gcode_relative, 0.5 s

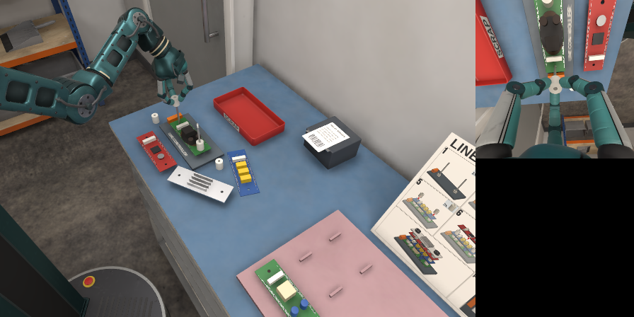R 343 453 131, 0 1 -100, -100 2 0, 16, tips 0 -15 152, 15 9 152, -13 8 152. Base. Camera 556 -391 790, -2 67 -74, 100 2 -1

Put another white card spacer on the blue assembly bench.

G91 G1 X-64.4 Y-2.5 Z23.7 A0.0 B0.0 C0.0 S0.6
